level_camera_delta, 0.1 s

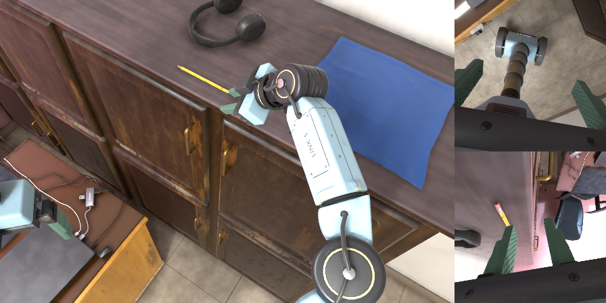R 33 597 493, -52 74 43, -40 24 -89, 34. L -270 498 154, 0 100 0, 98 0 21, 110. Camera 2054, 4 85 52, 100 -4 0

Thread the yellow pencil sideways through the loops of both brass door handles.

R514503513497509515500 L500500500
